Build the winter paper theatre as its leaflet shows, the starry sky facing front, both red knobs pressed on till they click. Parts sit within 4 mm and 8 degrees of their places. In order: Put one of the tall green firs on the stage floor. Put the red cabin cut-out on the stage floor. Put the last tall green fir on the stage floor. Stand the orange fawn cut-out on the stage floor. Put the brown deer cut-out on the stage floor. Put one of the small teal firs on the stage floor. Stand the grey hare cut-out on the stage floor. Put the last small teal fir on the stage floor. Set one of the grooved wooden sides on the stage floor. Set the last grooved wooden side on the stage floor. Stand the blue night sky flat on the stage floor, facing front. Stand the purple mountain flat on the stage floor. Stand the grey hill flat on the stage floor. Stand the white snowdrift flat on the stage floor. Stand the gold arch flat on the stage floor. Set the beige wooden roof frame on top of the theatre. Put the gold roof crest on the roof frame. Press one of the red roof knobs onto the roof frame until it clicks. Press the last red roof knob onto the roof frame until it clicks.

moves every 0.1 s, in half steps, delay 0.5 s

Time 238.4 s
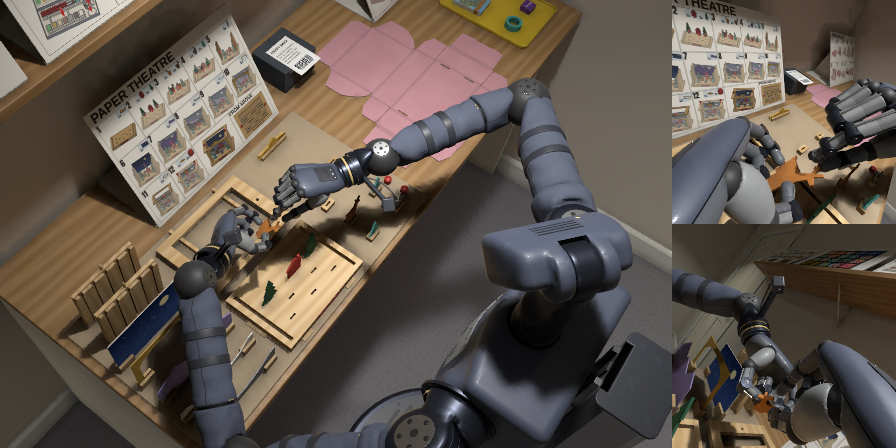C558 R495790428436571472435430471006t515532624i515562626m507544574r490540566l479539559e614761480 L488800426575558533541500409010t518471607i518436608m507456565r490458558l478459552e481798313

R488512495
hold
hold
Rt500504500i501494499
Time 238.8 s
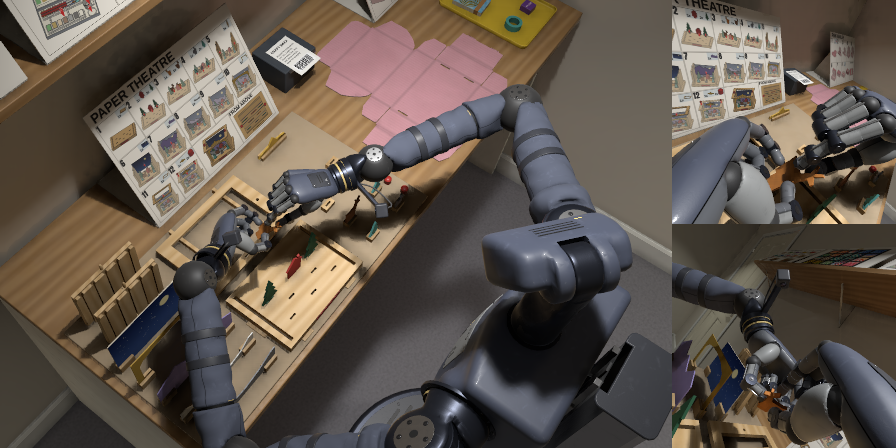C558 R492793427436571471435429471006t515532624i515562626m507544574r490540566l479539559e611765480 L488800426575557533541500409010t518471607i518436608m507456565r490458558l478459552e481798313

R500500500t500505500i501493499
Ri501494500
Rt500504500i500496500
Rt500504500i500495500
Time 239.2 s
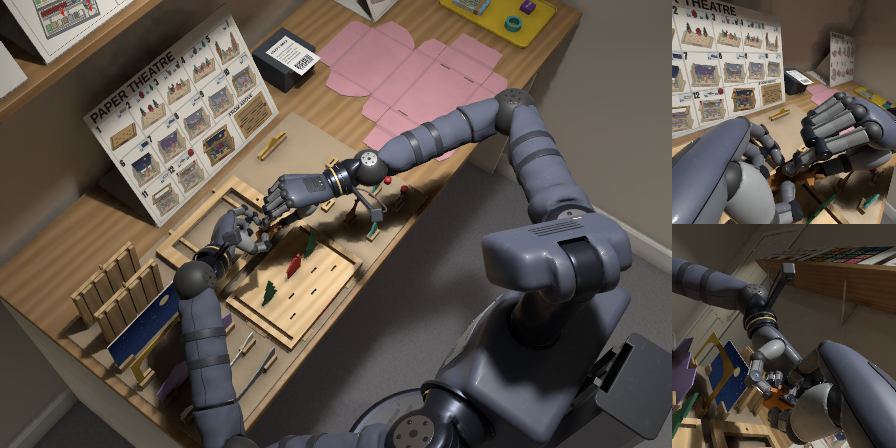C558 R491795426436571472435429471006t515532624i515562626m507544574r490540566l479539559e609767479 L488800426575557533541500409010t518471607i518436608m507456565r490458558l478459552e481798313

Rt500504500i500497500
Rt500502499i501496498
Rt501506498i502492497m500500497r500500498l500501498
Rt501507497r500500497l500500497
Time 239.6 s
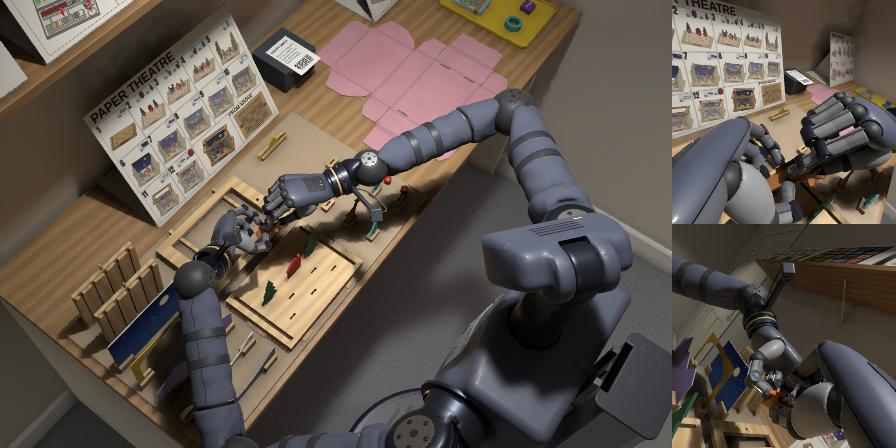C558 R491795426435571472435429471000t515536624i516555626m507544574r490540566l479539559e609767479 L488800426575557533541500409010t518471607i518436608m507456565r490458558l478459552e481798313

Rt501508497i501492497m500500497r500500497
Rt500507498m500500497r500500497l500500498
Rm500500497r500500497l501501498
Rm500500497r500500497l501501498
